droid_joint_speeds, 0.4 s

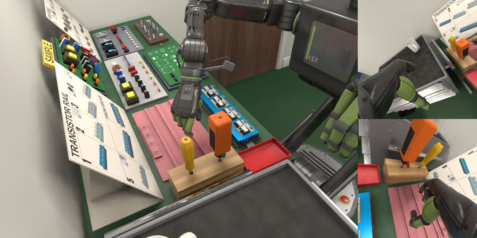R joints 104 34 -103 92 92 -50 22, 548 -63 878, -4 2 -100, 77 64 -2, 35, tips 15 12 111, 15 81 111, 7 44 74, -10 40 66, -21 39 59. L joints 102 50 -46 98 76 -115 38, 458 289 1124, 0 0 -100, -100 0 0, 96, tips 15 12 123, 21 -106 124, 4 -106 125, -13 -107 122, -28 -104 102. Torso joints 275. Base. Camera 814 425 1431, -30 -67 -68, -87 49 -10

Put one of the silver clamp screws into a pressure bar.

[0.02, -0.20, -0.11, -0.31, -0.34, -0.10, 0.69, 0.63, 0.000, 0.000, 0.000, 0.000, 0.000, 0.000, 0.000, 0.000, 0.000, 0.000, 0.000, 0.000, 0.000, 0.000, 0.000, 0.00, 0.00, 0.00, 0.00, 0.00, 0.00, 0.00, 0.00, 0.000, 0.000, 0.000, 0.000, 0.000, 0.000, 0.000, 0.000, 0.000, 0.000, 0.000, 0.000, 0.000, 0.000, 0.000, 0.000, 0.000, 0.000, 0.000]
